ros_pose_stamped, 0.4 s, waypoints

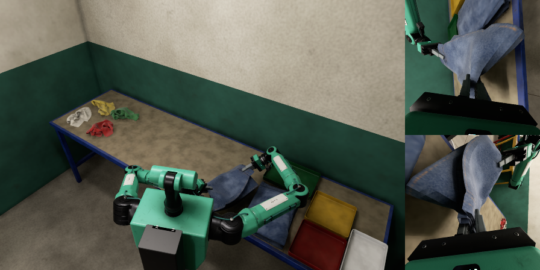R 621 -287 182, -29 78 -56, -20 52 83, 12. L 427 -96 182, 56 -61 -55, -37 41 -83, 11. Base. Camera -642 -266 1470, 76 15 -63, 20 -98 0
right_pose: {position: {x: 0.6211, y: -0.2873, z: 0.1823}, orientation: {x: 0.159, y: -0.868, z: -0.462, w: 0.084}}
right_gripper: {position: 0.0122}
left_pose: {position: {x: 0.4268, y: -0.0961, z: 0.1821}, orientation: {x: -0.319, y: 0.822, z: -0.439, w: 0.172}}
left_gripper: {position: 0.0105}
base: {forward: 0.0000, left: 0.0000, turn_left: 0.000}

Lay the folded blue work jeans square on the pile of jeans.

right_pose: {position: {x: 0.6212, y: -0.2881, z: 0.1834}, orientation: {x: 0.160, y: -0.868, z: -0.463, w: 0.083}}
right_gripper: {position: 0.0067}
left_pose: {position: {x: 0.4260, y: -0.0957, z: 0.1830}, orientation: {x: -0.319, y: 0.822, z: -0.440, w: 0.172}}
left_gripper: {position: 0.0062}
base: {forward: -0.0465, left: -0.1216, turn_left: 0.114}
